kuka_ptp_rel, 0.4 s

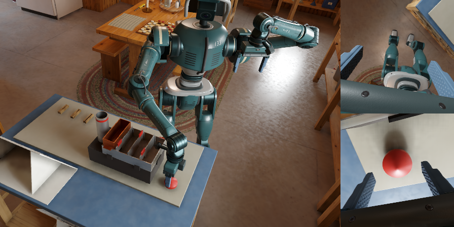R joints 81 22 -96 52 -90 78 -30, 605 -201 76, 0 0 -100, -86 50 0, 78. L joints 126 43 -84 115 128 -105 78, 317 149 418, 0 0 -100, 0 -100 0, 110. Torso joints 478. Base. Camera 1257 -388 1000, -74 17 -65, 14 99 9

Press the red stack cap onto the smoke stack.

R: PTP_REL {A1 -0.22, A2 -0.11, A3 -0.02, A4 -0.39, A5 -0.02, A6 -0.20, A7 -0.26}
